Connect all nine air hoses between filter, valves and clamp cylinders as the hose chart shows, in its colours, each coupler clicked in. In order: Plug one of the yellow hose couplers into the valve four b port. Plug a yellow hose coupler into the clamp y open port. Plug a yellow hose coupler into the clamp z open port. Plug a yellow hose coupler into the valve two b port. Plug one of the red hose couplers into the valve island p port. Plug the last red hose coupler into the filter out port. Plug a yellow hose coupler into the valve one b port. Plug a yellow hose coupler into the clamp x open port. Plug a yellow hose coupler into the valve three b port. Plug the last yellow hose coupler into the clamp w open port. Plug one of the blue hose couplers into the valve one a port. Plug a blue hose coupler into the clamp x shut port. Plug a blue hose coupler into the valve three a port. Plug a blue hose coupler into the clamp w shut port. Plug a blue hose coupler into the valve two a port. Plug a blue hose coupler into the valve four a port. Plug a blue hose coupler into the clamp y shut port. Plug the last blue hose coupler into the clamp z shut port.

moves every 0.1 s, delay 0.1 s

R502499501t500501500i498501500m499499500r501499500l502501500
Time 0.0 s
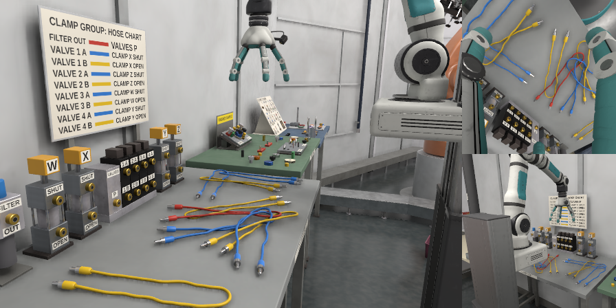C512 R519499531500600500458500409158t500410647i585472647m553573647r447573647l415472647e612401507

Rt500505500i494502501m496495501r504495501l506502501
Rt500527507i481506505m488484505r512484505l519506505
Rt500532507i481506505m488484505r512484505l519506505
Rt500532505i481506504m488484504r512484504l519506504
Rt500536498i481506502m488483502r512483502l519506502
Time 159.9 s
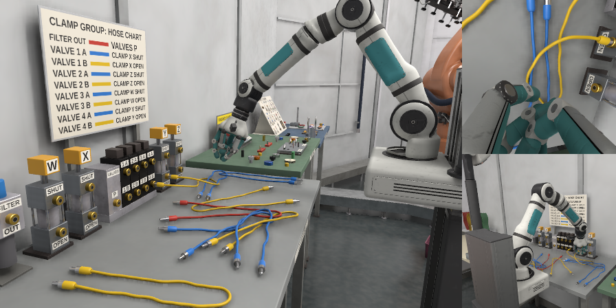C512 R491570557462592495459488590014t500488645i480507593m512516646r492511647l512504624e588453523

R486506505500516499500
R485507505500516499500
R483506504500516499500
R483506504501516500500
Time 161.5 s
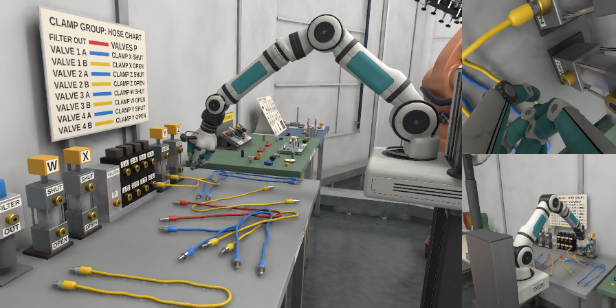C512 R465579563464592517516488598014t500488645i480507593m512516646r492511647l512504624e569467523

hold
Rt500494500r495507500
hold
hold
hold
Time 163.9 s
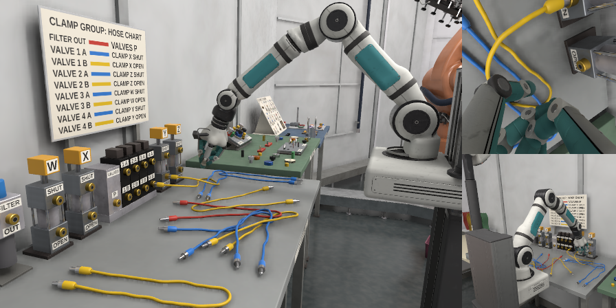C512 R476575559466593517505483598026t500480647i480507593m512516646r487518647l512504624e577459520

R509500496505485494500
R508500497505484494500
R508499496505484494500
R508499496504484493500
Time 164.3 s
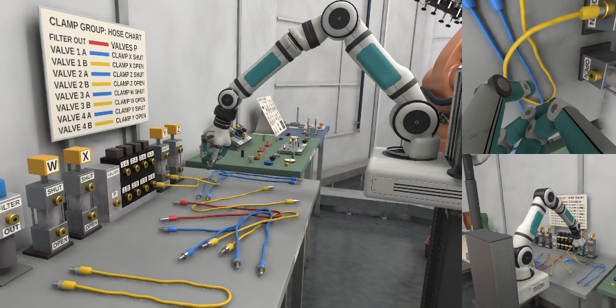C512 R480576557471594517480477595026t500480647i480507593m512516646r487518647l512504624e578459519

R508499496504484493500
R508499497504484494500
R508499497504484494500
R508499497504483493500
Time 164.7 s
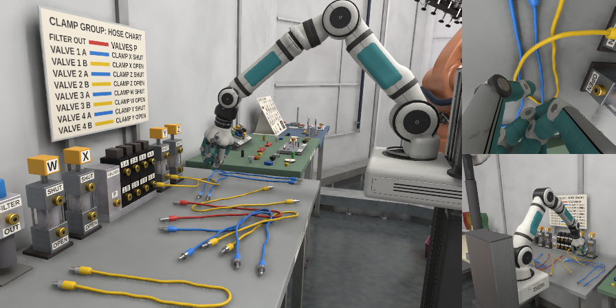C512 R483576555476596516455474585026t500480647i480507593m512516646r487518647l512504624e578458519

R508499496504483493500
R508499496503484494500
R508499497503484494500
R508499498503483494500
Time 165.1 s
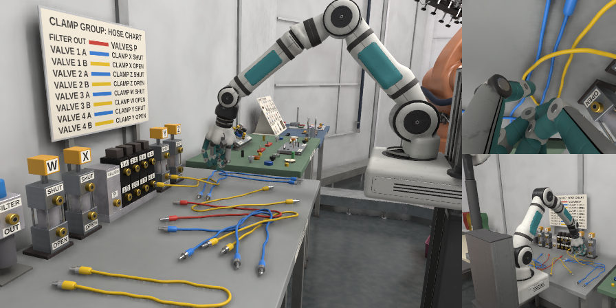C512 R486576553482597516432476569026t500480647i480507593m512516646r487518647l512504624e579458518

R508499497503483494500
R508499497503484494500
R508499497502484493500
R508499498502483493500
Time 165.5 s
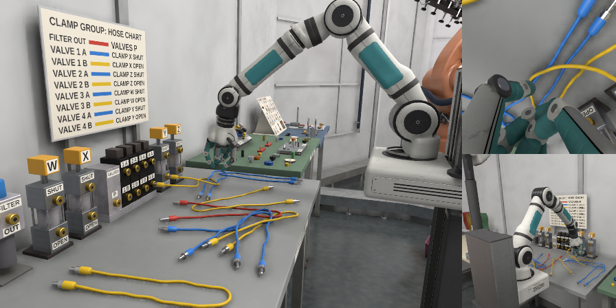C512 R489576552487598516415481548026t500480647i480507593m512516646r487518647l512504624e579457517

R508499498502483494500
R508498498502484494500
R509499497502484494500
R508499497501483494500
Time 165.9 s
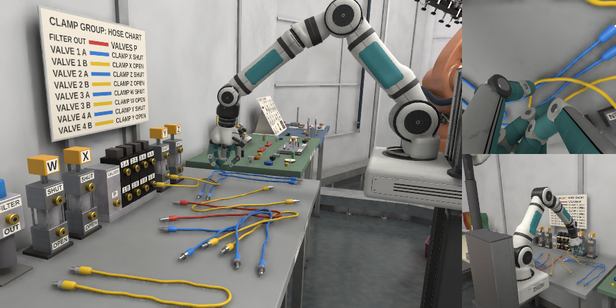C512 R493576551492598517404488524026t500480647i480507593m512516646r487518647l512504624e579457517

R508499498501483493500
R509499498501483493500
R509499498501483494500
R508499498501484494500
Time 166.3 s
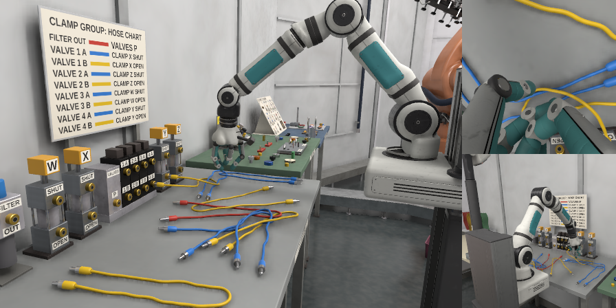C512 R496576549498599517400498498026t500480647i480507593m512516646r487518647l512504624e579457516

R508499498500484493500
R508499498500483493500
R508499498500483494500
R509499497500484494500
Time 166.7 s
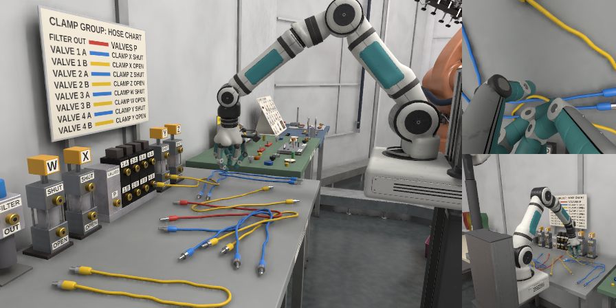C512 R499576548504598517404508472026t500480647i480507593m512516646r487518647l512504624e579457516

R509499498500484494500
R508499498499483493500
R508499498499483493500
R508499499499484493500
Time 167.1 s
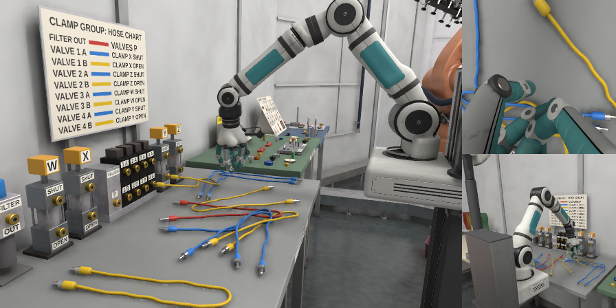C512 R502576547509598518416517449026t500480647i480507593m512516646r487518647l512504624e579457515

R509499499499484493500
R508499498499483494500
R508499498499483494500
R509499499498484493500
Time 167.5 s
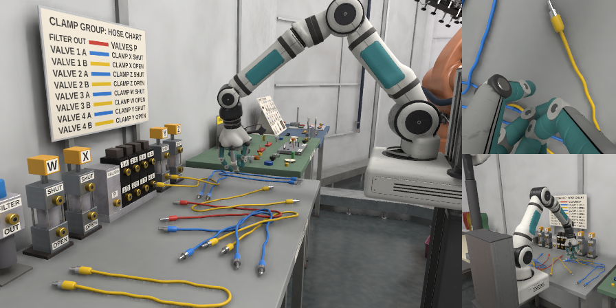C512 R506575546514597519434524429026t500480647i480507593m512516646r487518647l512504624e579457514

R509499499498484493500
R508499499498484493500
R508499499498484493500
R508500499497484493500
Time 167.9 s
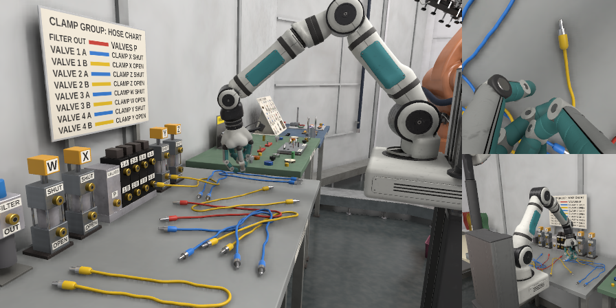C512 R509575546520596520456527414026t500480647i480507593m512516646r487518647l512504624e579457514

R509500499497484493500
R509499499497484493500
R509499499497484493500
R508499499497484493500
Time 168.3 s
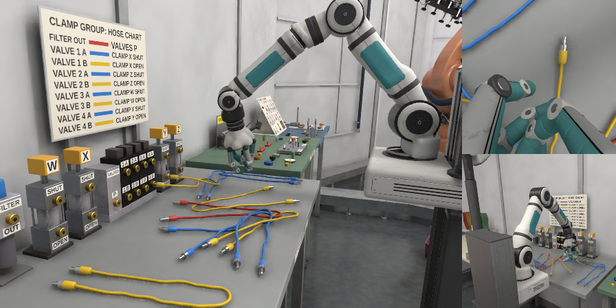C512 R513576545525594521482526405026t500480647i480507593m512516646r487518647l512504624e578457513

R508499499497484493500
R508499499496484493500
R508499499496484492500
R508499499496484492500
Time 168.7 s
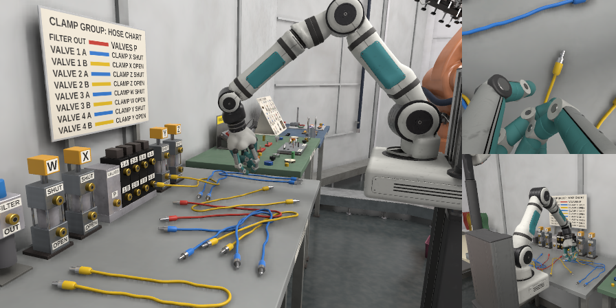C512 R516575544530593523509521403026t500480647i480507593m512516646r487518647l512504624e578457513

R508500499496484493500
R508500500496485493500
R508499500496485492500
R508499499495485492500
